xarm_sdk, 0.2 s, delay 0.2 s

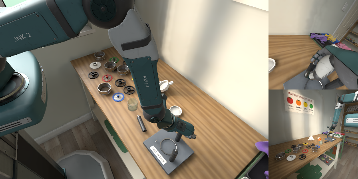R 593 -216 100, 26 22 -94, 65 -76 0, 37, tips 15 21 124, 21 73 125, 4 74 125. Camera 259 -436 718, 30 62 -72, 90 -43 0
arm.set_servo_cartesian([592.9, -216.0, 100.2, 179.8, -19.9, 40.8])
arm.set_gripper_position(331)
arm.move_thumb(14.9, 20.9, 124.3)
arm.move_index(20.9, 72.8, 124.9)
arm.move_middle(4.1, 73.6, 124.8)

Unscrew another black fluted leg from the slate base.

arm.set_servo_cartesian([593.1, -216.1, 100.3, 179.7, -20.0, 40.9])
arm.set_gripper_position(227)
arm.move_thumb(14.9, 27.1, 124.3)
arm.move_index(20.9, 67.1, 124.9)
arm.move_middle(4.1, 66.9, 124.8)
